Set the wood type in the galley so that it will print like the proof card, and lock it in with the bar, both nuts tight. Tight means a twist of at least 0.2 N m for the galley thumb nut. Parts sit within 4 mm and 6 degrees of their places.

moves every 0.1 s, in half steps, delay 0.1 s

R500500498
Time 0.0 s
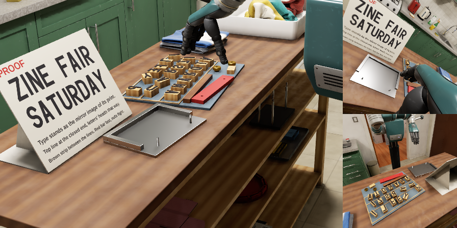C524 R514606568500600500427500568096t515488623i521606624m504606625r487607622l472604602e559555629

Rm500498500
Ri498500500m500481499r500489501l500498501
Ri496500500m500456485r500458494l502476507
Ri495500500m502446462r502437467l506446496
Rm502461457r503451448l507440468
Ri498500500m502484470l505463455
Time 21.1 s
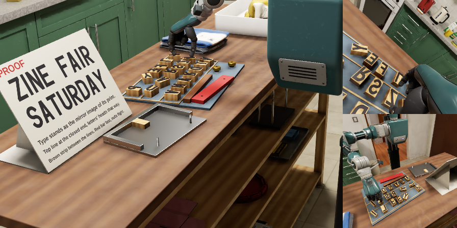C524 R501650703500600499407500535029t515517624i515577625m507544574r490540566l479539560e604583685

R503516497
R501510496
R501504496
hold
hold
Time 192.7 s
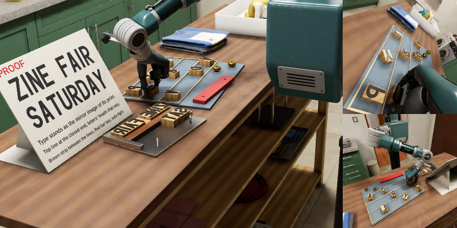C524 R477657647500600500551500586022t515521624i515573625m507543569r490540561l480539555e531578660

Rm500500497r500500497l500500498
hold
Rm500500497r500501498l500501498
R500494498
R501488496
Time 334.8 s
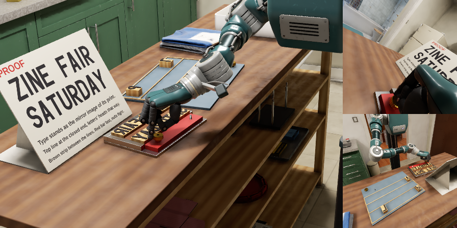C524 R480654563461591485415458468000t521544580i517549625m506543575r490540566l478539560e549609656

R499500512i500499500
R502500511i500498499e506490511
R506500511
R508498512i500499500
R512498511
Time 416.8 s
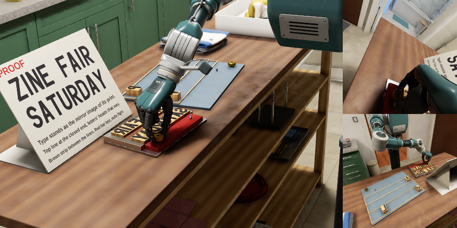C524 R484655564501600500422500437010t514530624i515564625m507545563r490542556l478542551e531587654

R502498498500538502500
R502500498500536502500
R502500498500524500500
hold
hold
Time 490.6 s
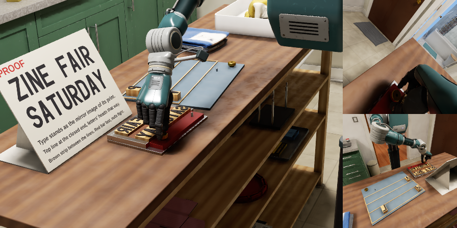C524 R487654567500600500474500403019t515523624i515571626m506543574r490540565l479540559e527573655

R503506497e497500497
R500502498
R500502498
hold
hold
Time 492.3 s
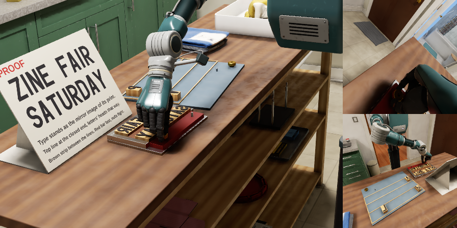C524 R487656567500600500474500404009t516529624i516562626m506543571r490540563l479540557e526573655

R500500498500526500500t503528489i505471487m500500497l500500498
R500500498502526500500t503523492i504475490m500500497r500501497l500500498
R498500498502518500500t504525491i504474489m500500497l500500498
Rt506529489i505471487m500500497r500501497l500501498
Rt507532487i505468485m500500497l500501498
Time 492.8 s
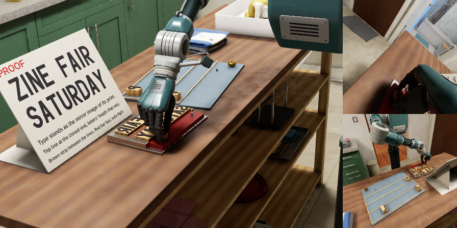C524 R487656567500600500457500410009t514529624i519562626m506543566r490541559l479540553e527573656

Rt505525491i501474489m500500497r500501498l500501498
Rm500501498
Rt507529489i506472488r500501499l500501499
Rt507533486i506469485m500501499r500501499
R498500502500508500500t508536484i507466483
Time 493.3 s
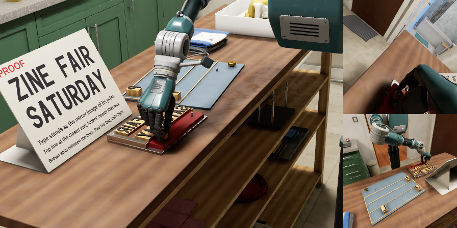C524 R487656566501600500457500410009t514529624i515562625m507544563r490542556l478542551e527573656

R498498500500518500500
R498498500500524500500
R498498500502528502500
R496498499502524502500
hold
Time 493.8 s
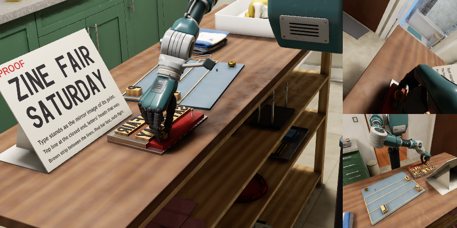C524 R487656566500600499442500419009t511529624i517562625m507545562r490543556l478542551e531580658

Rt512535484
hold
Rt514536484
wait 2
Rt507519494i502482493
Rt499500500i500499500
Rt499499500i500501500
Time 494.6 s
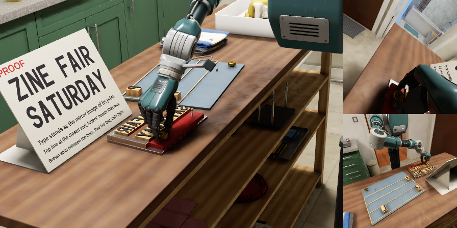C524 R487656566500600500440500420011t512528624i517562626m507545562r490543556l478542551e531580658

Rt499499500i500501500
R502500498t499499499i500501499
Rt499498499i500501499
Rt501494500i500507500m500499504r500499504l500499503
Rt503496501i499508500m500499506
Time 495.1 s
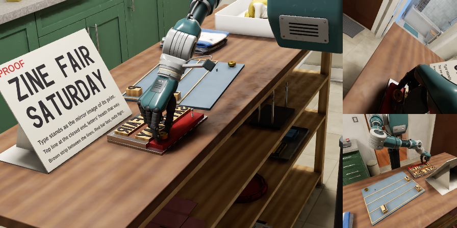C524 R487656567500600500440500420017t511524624i517567625m507544563r490542557l478541552e531581658

Ri499505500m500500506r500498507l501498506
Rt502500500i499501500m500500506l500499503
Rm500500506r500500503l500500503
Rr500500502l500500502
Rr500500503l501499503
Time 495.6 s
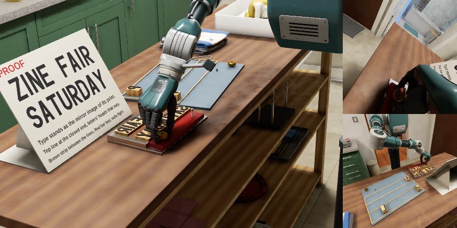C524 R487656567500600500440500420021t514522624i515572626m507544573r490541564l478540558e531581658

hold
hold
R500496498500494500500
R498492500500488500500i500501500
R498488500500478500500e481448494
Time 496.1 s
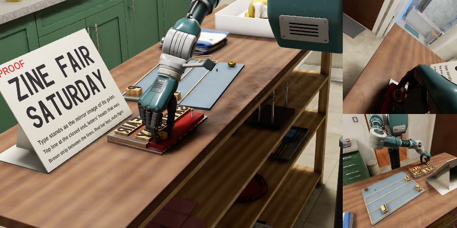C524 R487655567500600500443500418021t514522624i515572626m507544574r490540566l479539560e530579658

R498484498500470500500t501497500i500503500
R498482498500464500500t501495500i500504500
R500484498500462500500t500497500i499502500
R500488500500460500500t500493500i500506500
R500492498500460500500t500498500i500502500
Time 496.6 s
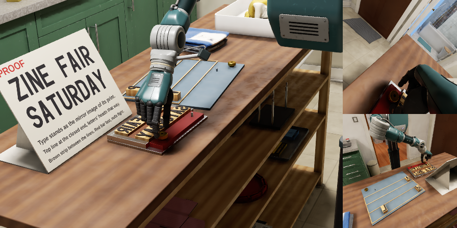C524 R486652567500600500470500405028t515517624i515577626m507544574r490540566l479539560e525566655

R501496496500468500500t500493500i500507500
R503498497500476500500t500490500i500510500
R503498497500486500500t500487500i500512500
Rt500491500
hold
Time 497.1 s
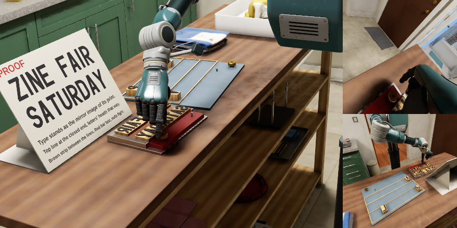C524 R486651567500600499488499401049t515503624i515590626m507544574r490540566l479539560e526570654

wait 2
Ri500501500m500500501
Rt500497500i502505500m499501512
Rt500492500i505510500m498513534
Rt500489499i506509500m499543547
Rt500490499i506508499m501557536
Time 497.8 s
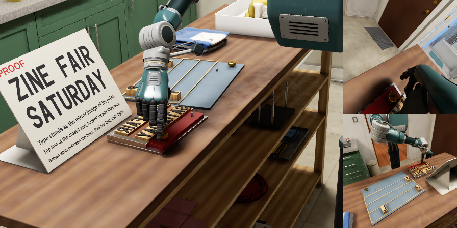C524 R486651567500600499488499401071t515494624i520601626m505558611r490540566l479539560e526570654

Rm502545515
Ri502503499m501524501
hold
hold
hold
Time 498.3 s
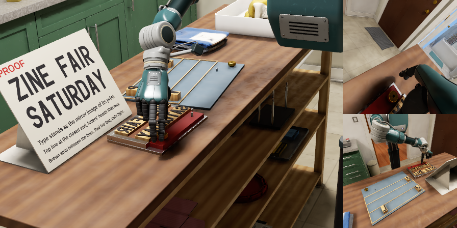C524 R486651567500600499488499401096t515488623i523604625m506606625r490540566l479539560e526570654

hold
Rt500510501i500494500m500494500
R500502498t500516501i500489500m500489500
Rt500515501i500488500m500488500
Rt500505500i500490500m500488500
Rt500504500m500495500
Rt500503500m500495500
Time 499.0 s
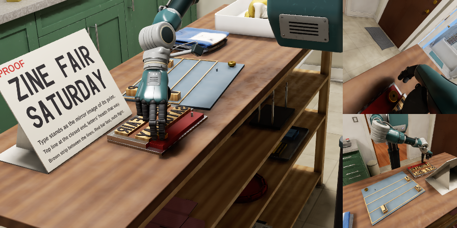C524 R486651567500600499488499401071t515504624i523589625m506591625r490540566l479539560e526570654

Rt500506500m500499500
Rt500512500i500495500m500495500r500500498l500501498
R503500497t500504500r500499500l500501500
R503502497t500504500i500491500m500491500
R503504497t500506500i501488500m500488500r500500501l500500501
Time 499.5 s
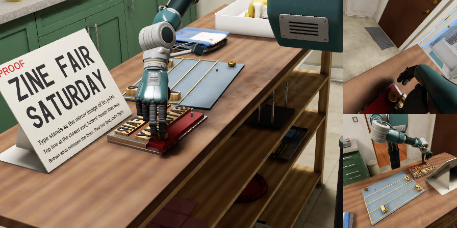C524 R486651567500600499488499401056t515513624i523583625m506585625r490540566l479540559e526570654

Rt500509500m500488500
Rt500503500i500495500m500495500
Rt500503500i500498500m500497500
Rt500501500i500498500
Rt501508499i499495499m500495499r500500498l500500499
Rt500501500i500499500m500499500r499500500l500499500
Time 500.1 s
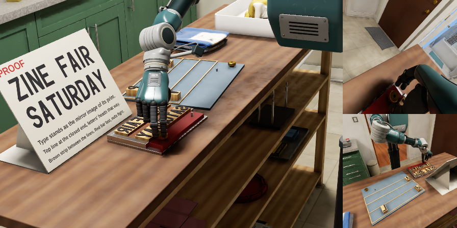C524 R486652567500600499488499401036t515521624i524571625m506572625r490540566l479540560e526570654

Rt500501500i500502500r500500501
R500502498t499498500r500500501
hold
R502502498
R502502498
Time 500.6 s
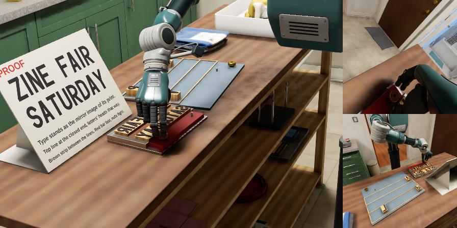C524 R486652567500600499488499401034t515522624i524572625m506571625r490540566l478539560e526571654

hold
hold
hold
R502504498t500501500i500499500
R502508498
R502512498
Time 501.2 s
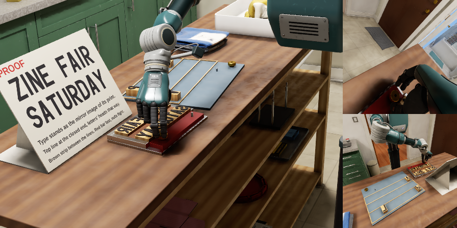C524 R487653567500600499488499401033t515523624i524571625m506571625r490540566l478539560e526571655

R500512498
R500512498
R500510498
hold
R503502497
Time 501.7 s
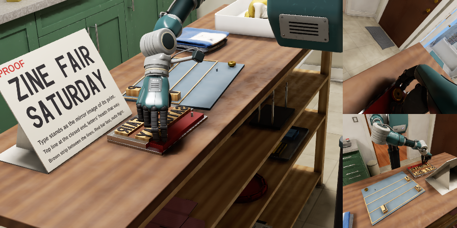C524 R486656567500600499488499401033t515523624i524571625m506571625r490540566l478539560e526573654

hold
Rt500504500i500496500m500495500
R500500498
Rt500504500i500495500m500495500
Rt500503500i500495500m500495500
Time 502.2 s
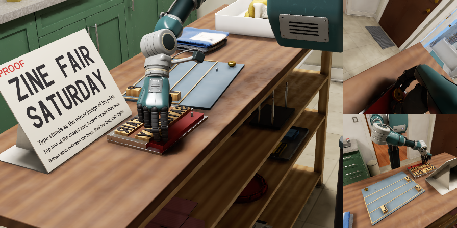C524 R487656567500600499488499401025t515527624i524567625m506566625r490540566l478539560e526573654

Rt500503500i500495500m500495500
Rt500503500i500499500m501500500
Rt500504500i500501500
Rt501512497i499493498m500492497r500500499l501501499
Rt503525490i498484495m499484493r500500497l501500497
Rt504535483i497479492m498479490l501500497
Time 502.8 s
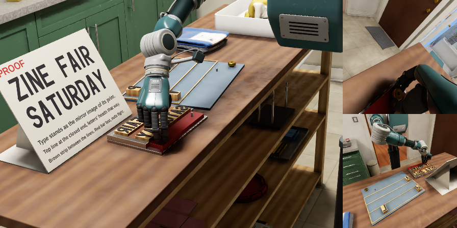C524 R487656567500600499488499401018t515531624i524564625m507565626r490540566l479539559e526573654

Rr500500497l501500497
Rt505535484m500480491r500500497l501500497
Ri496481493r500500497
Rr500500497l500500498
hold
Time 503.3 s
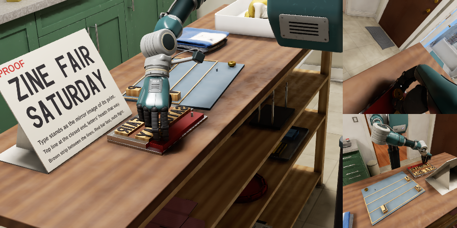C524 R487656567500600499488499401016t515531624i525562625m507563625r490540561l480539554e526574654

R502500498502502500500t505535483i496481492r500501497l500501498
R502500498500510500500e496484499
R502498498500520500500
R502498498500526500500r500501499l500501499
R500498498502526500500
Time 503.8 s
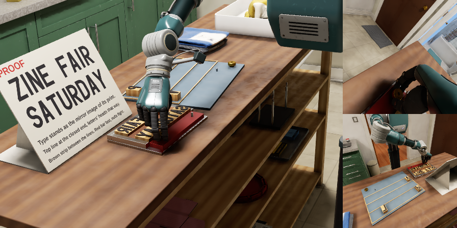C524 R487656567500600499479499402016t514532624i525562625m507564626r490541558l479540552e525569654

R500498498500518500500
Rt509535483m498479489r499501499l500501499
hold
hold
R500500498502512498500
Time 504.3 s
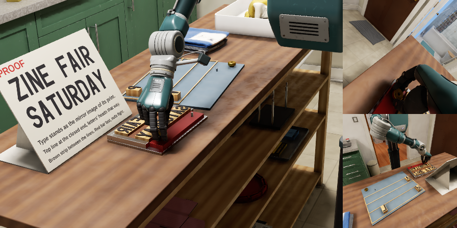C524 R487656567500600499470499405016t512531624i525561625m508564626r490542556l478542551e525567654

R500500498502522498500t511536483m497478489r500501499
R500500498502528500500
R502500498500526500500
R502500498500518500500t513536482i495483493m493477489
hold
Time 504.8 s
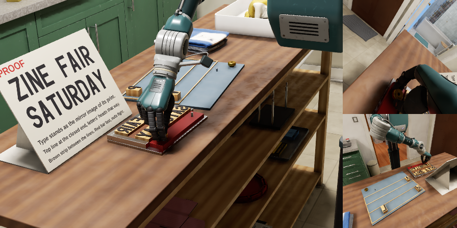C524 R487656567500600499454500411016t510531624i526560625m512565626r490543556l478542551e526569655

Rt515536482m494476488
hold
hold
hold
hold
hold
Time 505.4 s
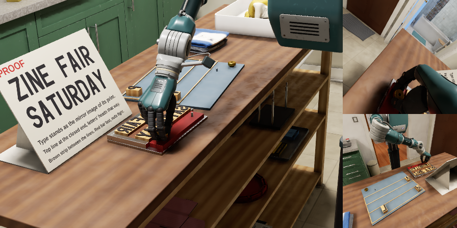C524 R487656567500600499453500412015t518532624i524560625m509565626r490543556l478542551e526569655

hold
Rt493517491i498486494m497480491
R503498505500502500500i498486495m498487494
Rt494516492
Rt495517491i498485494m497487494
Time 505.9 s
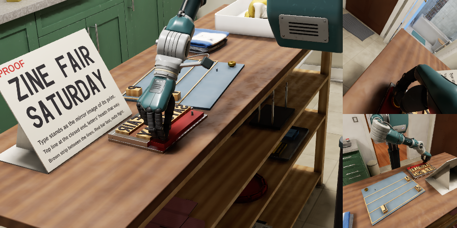C524 R487656566500600499452499412000t525551618i521554623m509553622r490543556l478542551e526570655

Rt495518490i499484494
Rt495519489i499483493m497486493
Rm498485492
Rt495520489i494482492m499485492
Rt495520488m500485492
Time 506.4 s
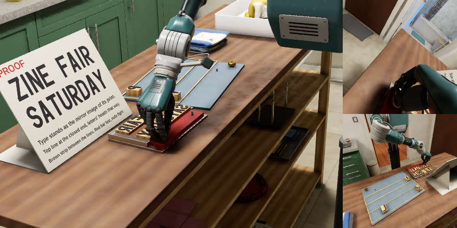C524 R487656566500600499452499412000t525551618i524554625m505552624r490543556l478542551e526570655

hold
Rt497520488i498480491m499485491
R504502509
Rm499485491
R505500505t497518490i494481491m498486492r500500501l500500501
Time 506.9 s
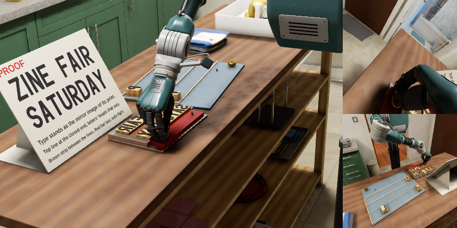C524 R486655566500600499452499412000t524552619i526555625m506551624r490543556l478542551e526570655

R502496500t494506497i495489495m499494496r500499502l501498502
R501490496t492490503i497499498m500504500r500498505l501498504
R499482496t492483505i499504500m500508501r500498508l501498507e491478494
R498476498i500504500m500509502r500499507
R500478498t496482504i499507500m500510501
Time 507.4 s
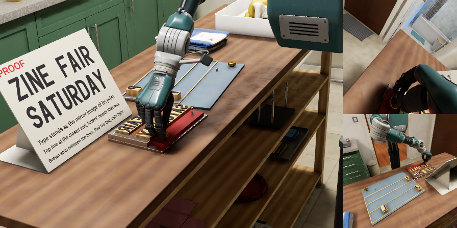C524 R486653566500600499451500413004t516539623i525558625m506558625r490540564l479539558e525567654

R502480498i499505500m500505500r500500502l500500502
R504484501t499490500i499509500m500508500
R505488503t500497500i500504500m500503500
R505490503t500493500i500507500m500507500
Rt500493500i500507500m500507500
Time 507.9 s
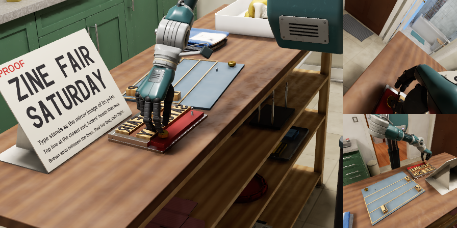C524 R487649567500600499451500413026t515526624i524568625m506568625r490540566l479539559e526564656

Rt500493500
hold
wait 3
Ri500502501
Rt500493501i499509502m499491495
Rt500483502i496520502m499476480
